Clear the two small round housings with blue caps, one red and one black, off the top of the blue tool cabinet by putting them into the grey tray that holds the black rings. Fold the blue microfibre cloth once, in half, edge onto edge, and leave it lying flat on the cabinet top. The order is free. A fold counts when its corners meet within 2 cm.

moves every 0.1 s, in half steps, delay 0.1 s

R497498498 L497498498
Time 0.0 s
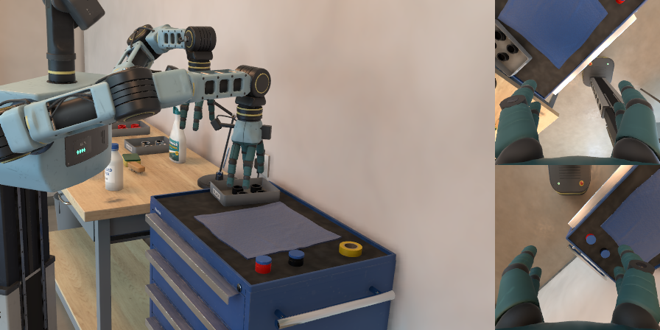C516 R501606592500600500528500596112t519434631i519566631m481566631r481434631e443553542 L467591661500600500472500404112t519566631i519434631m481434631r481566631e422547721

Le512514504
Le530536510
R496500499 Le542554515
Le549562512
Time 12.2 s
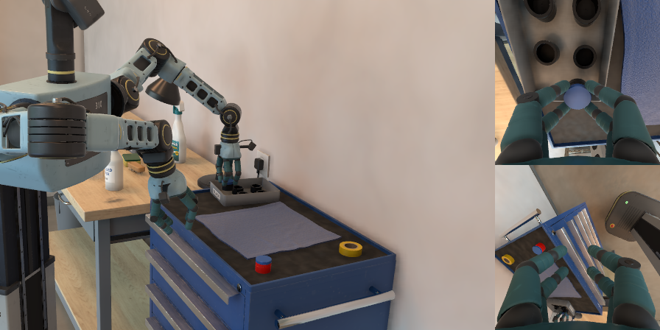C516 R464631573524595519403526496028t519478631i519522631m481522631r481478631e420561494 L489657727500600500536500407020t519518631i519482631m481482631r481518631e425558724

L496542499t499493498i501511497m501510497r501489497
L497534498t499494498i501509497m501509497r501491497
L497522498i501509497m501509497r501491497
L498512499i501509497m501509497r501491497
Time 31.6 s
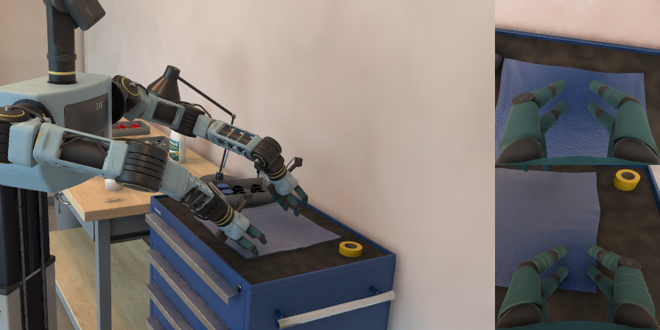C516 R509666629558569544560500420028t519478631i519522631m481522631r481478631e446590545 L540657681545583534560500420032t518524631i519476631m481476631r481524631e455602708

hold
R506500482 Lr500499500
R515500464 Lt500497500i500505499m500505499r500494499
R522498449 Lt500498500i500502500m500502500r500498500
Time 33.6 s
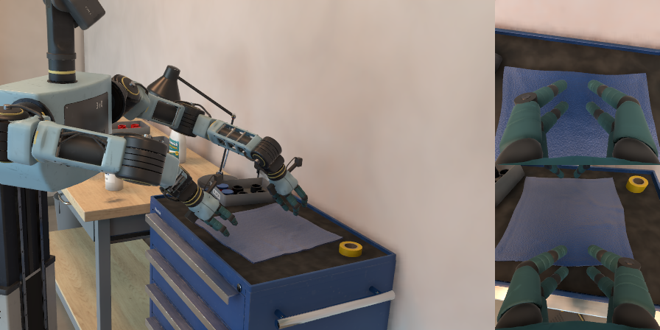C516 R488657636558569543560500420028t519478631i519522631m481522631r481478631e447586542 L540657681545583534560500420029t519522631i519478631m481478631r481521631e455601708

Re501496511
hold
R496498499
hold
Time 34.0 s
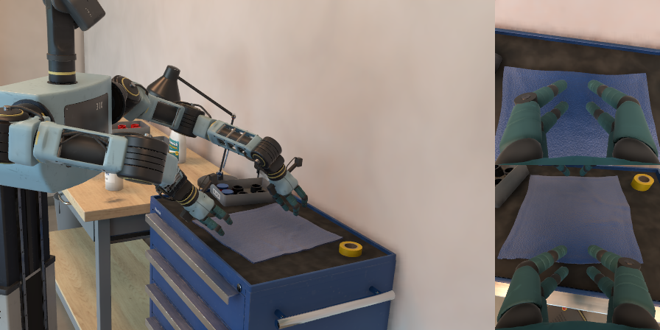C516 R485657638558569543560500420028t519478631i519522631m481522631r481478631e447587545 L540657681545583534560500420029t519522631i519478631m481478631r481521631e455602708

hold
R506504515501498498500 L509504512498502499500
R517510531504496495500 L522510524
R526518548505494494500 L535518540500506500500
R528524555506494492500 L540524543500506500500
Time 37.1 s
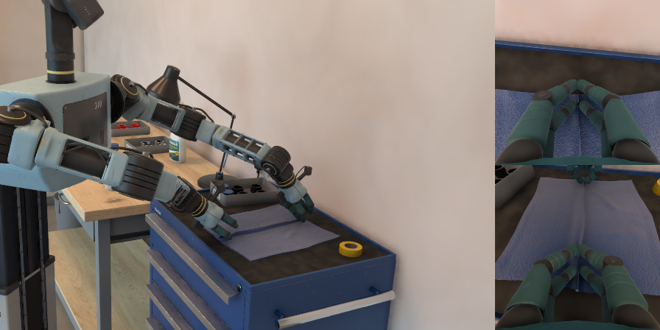C516 R492666650559564549564500423000t519495632i519506633m481509632r481491632e443599556 L549667690546583531556500417000t519505633i519493634m481491632r481510633e456604705

Rt500530478i500456461m500455463r500544463 Lt500472479i500543464m500543467r500456467
Rt500529479 Lt500470477i500545459m500545461r500454461
R498500499 L500500500t500471478
R500484500 L499484502
R499464502 L499464504
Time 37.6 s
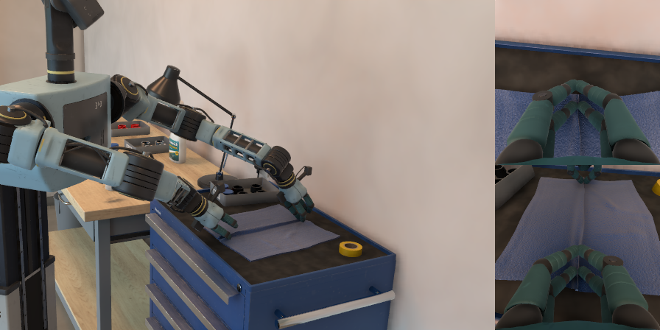C516 R492666650559564549564500423000t519497631i519506633m481508632r481492632e443599556 L549667690546583531556500417000t519503630i519494633m481493632r481508632e456604705

R496438505 L497440508
R490422510 L491420511
R485408513502500497500 L485408516r500456462
R481404518504500495500 L481402521
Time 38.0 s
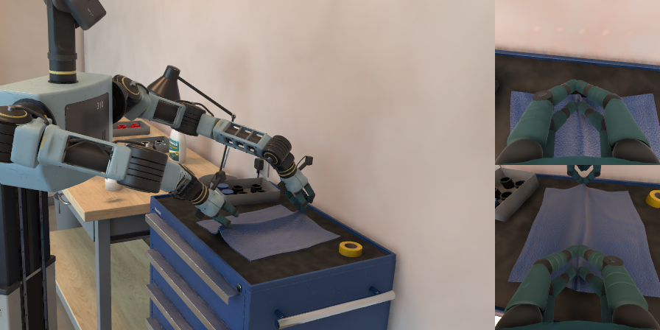C516 R492657652559564549564500423000t519497631i519506633m481508632r481492632e445594555 L549657692546583531556500417000t519503630i519494633m481493632r481507632e455601708

R479402524506500492500 L479402527
R475404529507500491500 L477402530
R474406530509500489500 L476406532
R474410530507500491500 L474410533
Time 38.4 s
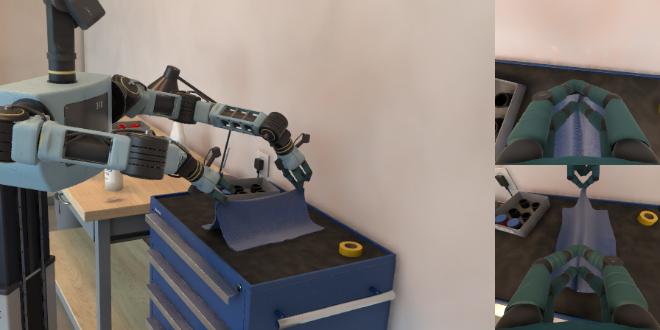C516 R488640656562560551564500423000t519497631i519506633m481508632r481492632e446587554 L546641696546583531556500417000t519503630i519494633m481493632r481507632e452594713

R475418526507500491500e502466514 L477418530r500456462
R477430523506500492500 L479426524
R481444518505500494500 L483442519
R486458515504500495500 L486454515
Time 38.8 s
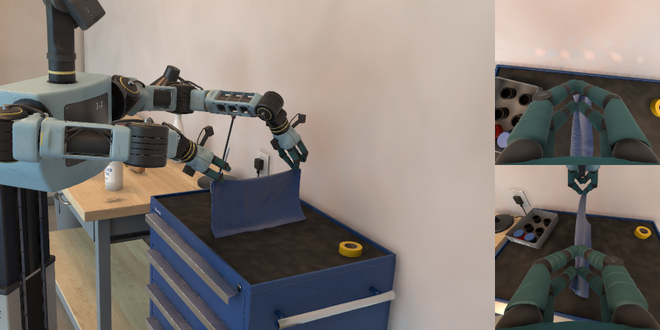C516 R485627661565555553563500423000t519497631i519506633m481508632r481492632e447582556 L542628701546583531556500417000t519503630i519494633m481493632r481507632e448587717

R491474508 L491474508
L495486504
R496494499
hold
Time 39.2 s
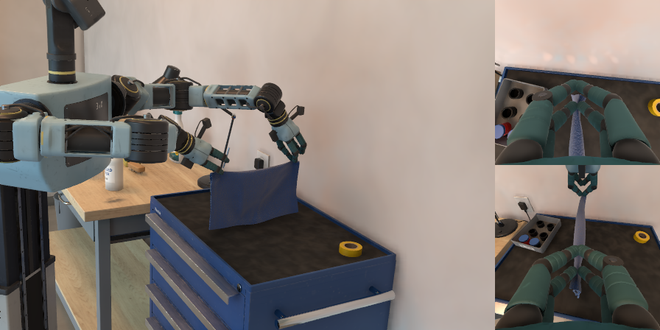C516 R484623662565553554563500423000t519497631i519506633m481508632r481492632e447580557 L541623703546583531556500417000t519503630i519494633m481493632r481507632e447585718

hold
hold
hold
hold
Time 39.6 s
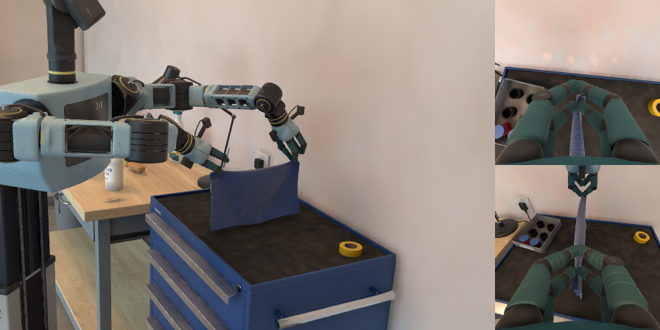C516 R484622662566553554563500423000t519497631i519506633m481508632r481492632e447579557 L541623703546583532556500417000t519503630i519494633m481493632r481507632e447585718

hold
hold
R507508485 L506506482
R517518468499500502500 L517516468
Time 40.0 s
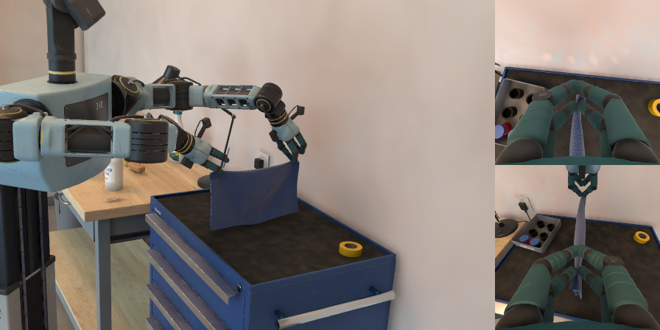C516 R484622662565553554563500423000t519497631i519506633m481508632r481492632e447579557 L541623703546583532556500417000t519503630i519494633m481493632r481507632e447585718

R532528449498500503500 L531528450
R542536436496500505500 L541534438
R547544430496500505500 L545542429
R546552427496500505500 L545550426501500498500
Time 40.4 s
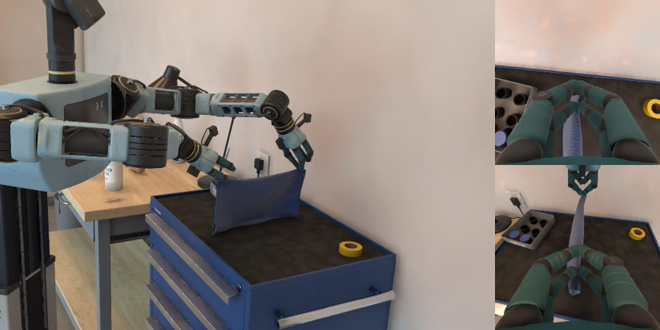C516 R491628653564555553564500423000t519497631i519506633m481508632r481492632e448581549 L548630693546583531556500417000t519503630i519494633m481493632r481507632e455592711

R545560429495500506500 L543558427
R543564432495500506500 L541566431
R540570435495500506500 L540570435
R538574438495500506500 L538574438
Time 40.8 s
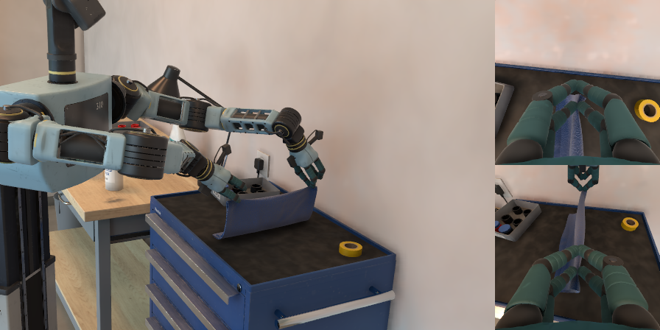C516 R498638643562559552564500423000t519497631i519506633m481508632r481492632e447583543 L555639683546583532557500418000t519503630i519494633m481493632r481507632e461597703

R539578439495500506500 L536576440
R538578441495500506500e495522486 L535578439
R539574439494500505500e496516489 L536574440
R536568440e496518492 L536568440
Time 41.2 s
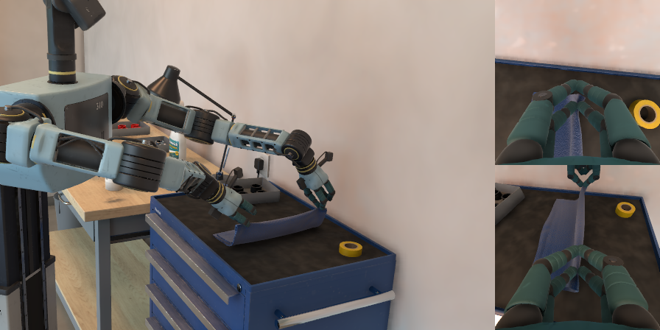C516 R505651633560562550564500423000t519497631i519506633m481508632r481492632e446588539 L562652673545583532557501418000t519503630i519494633m481493632r481507632e467603692

R534556443 L534556443e532500416
R530544448499500502500 L529546449e530490422
R523532457 L522530459e526486434
R516522467 L516520469e518488443
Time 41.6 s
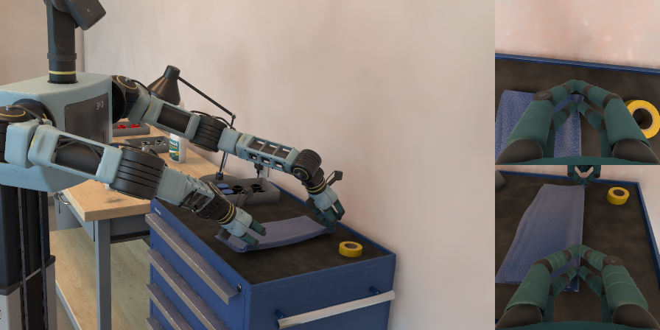C516 R512662623559564549564500423000t519497631i519506633m481508632r481492632e445591536 L569663663546583532557501418000t519503630i519494633m481493632r481507632e473604675

R507512481 L509508482e512492461
hold
hold
hold
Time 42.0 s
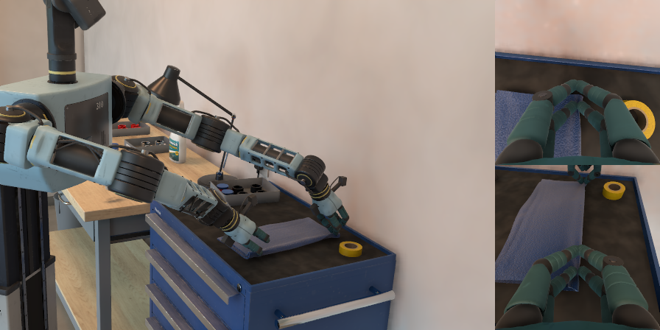C516 R513663621559564549564500423000t519497631i519506633m481508632r481492632e445592535 L570664661546583532556500417000t519503630i519494633m481493632r481507632e475603671

hold
L496498499
hold
L493498499
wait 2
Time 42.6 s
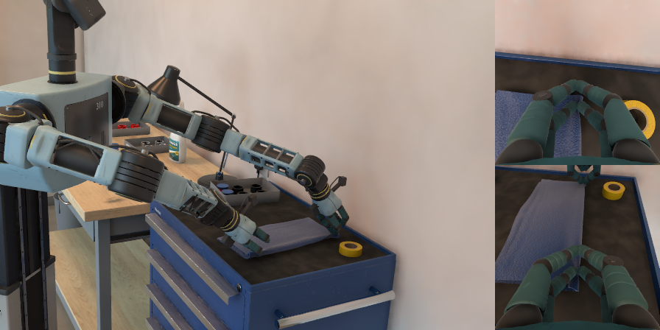C516 R513663620559564549564500423000t519497631i519506633m481508632r481492632e445592535 L570664661546583532556500417000t519503630i519494633m481493632r481507632e475603671

hold
hold
hold
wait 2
Lm500542463r500460464
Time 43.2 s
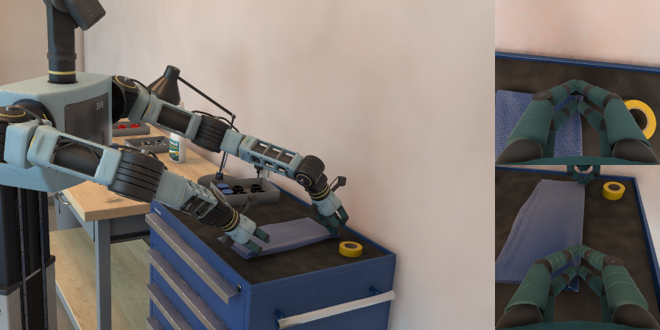C516 R513663621559564549564500423000t519497631i519506633m481508632r481492632e445592535 L570664661546583532556500417000t519503630i519494633m481495631r481504631e474603672

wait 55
Li500545460
Rt500523484i500462468m500461470r500539470 Lt500477484i500540467m500537470r500465471
Rt500502495i500485488m500484489r500516489 Lt500498495i500516487m500513489r500488490
Rt500480500i500515498m500513498r500487498 Lt500520500i500485497m500484499r500517499
Rt500478501i500526499m500522499r500478499 Lt500522501i500474499m500475500r500526500
Rt500478502m500526500r500475500 Lt500522502
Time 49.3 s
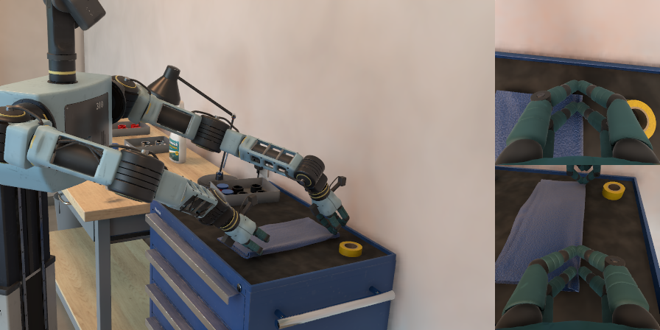C516 R513663621559564549564500423000t519491629i519505630m481509630r481490630e445592535 L570664661546583532556500417000t519508629i519495630m481493630r481506629e474603672

Rm500517501r500484501
Ri500507500m500506500r500494500 Li500493500m500493500
hold
Rr500501500
